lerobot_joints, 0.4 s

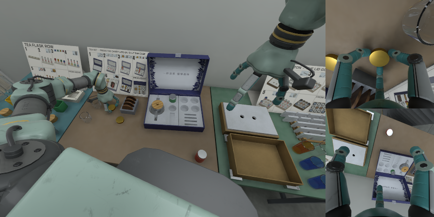R joints 107 29 -83 106 -115 125 126, 441 -105 411, 0 0 -100, 0 100 0, 142, tips 0 -82 147, 71 41 147, -71 41 147. L joints 57 62 -83 65 -115 74 64, 458 547 15, 0 0 -100, 14 99 0, 48, tips 0 31 147, 28 -16 147, -28 -16 147. Torso joints 462. Base. Head 22 52. Camera 96 30 690, 56 23 -80, 37 -93 0
{"right_j1.pos": 107.2, "right_j2.pos": 29.1, "right_j3.pos": -82.8, "right_j4.pos": 105.8, "right_j5.pos": -115.0, "right_j6.pos": 125.1, "right_j7.pos": 125.6, "right_grip.pos": 100, "right_thumb_x.pos": 0.0, "right_thumb_y.pos": -81.8, "right_thumb_z.pos": 146.7, "right_index_x.pos": 70.8, "right_index_y.pos": 40.7, "right_index_z.pos": 146.7, "right_middle_x.pos": -70.7, "right_middle_y.pos": 40.7, "right_middle_z.pos": 146.7, "left_j1.pos": 56.6, "left_j2.pos": 62.2, "left_j3.pos": -82.9, "left_j4.pos": 64.5, "left_j5.pos": -115.1, "left_j6.pos": 73.9, "left_j7.pos": 64.0, "left_grip.pos": 34, "left_thumb_x.pos": 0.0, "left_thumb_y.pos": 31.0, "left_thumb_z.pos": 146.8, "left_index_x.pos": 28.2, "left_index_y.pos": -16.5, "left_index_z.pos": 146.6, "left_middle_x.pos": -28.1, "left_middle_y.pos": -16.0, "left_middle_z.pos": 146.7, "t1.pos": 462.4, "forward.pos": 0.0, "left.pos": 0.0, "turn_left.pos": 0.0, "pan.pos": 21.8, "tilt.pos": 52.4}

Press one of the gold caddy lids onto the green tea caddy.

{"right_j1.pos": 107.2, "right_j2.pos": 29.1, "right_j3.pos": -82.8, "right_j4.pos": 105.8, "right_j5.pos": -115.0, "right_j6.pos": 125.1, "right_j7.pos": 125.6, "right_grip.pos": 100, "right_thumb_x.pos": 0.0, "right_thumb_y.pos": -81.8, "right_thumb_z.pos": 146.7, "right_index_x.pos": 70.7, "right_index_y.pos": 40.7, "right_index_z.pos": 146.8, "right_middle_x.pos": -70.7, "right_middle_y.pos": 40.7, "right_middle_z.pos": 146.8, "left_j1.pos": 56.5, "left_j2.pos": 62.2, "left_j3.pos": -82.9, "left_j4.pos": 64.5, "left_j5.pos": -115.1, "left_j6.pos": 73.9, "left_j7.pos": 64.0, "left_grip.pos": 20, "left_thumb_x.pos": 0.0, "left_thumb_y.pos": 19.4, "left_thumb_z.pos": 143.3, "left_index_x.pos": 14.7, "left_index_y.pos": -9.0, "left_index_z.pos": 142.1, "left_middle_x.pos": -14.8, "left_middle_y.pos": -8.7, "left_middle_z.pos": 142.1, "t1.pos": 462.4, "forward.pos": -0.1, "left.pos": 0.1, "turn_left.pos": 0.0, "pan.pos": 21.9, "tilt.pos": 52.4}
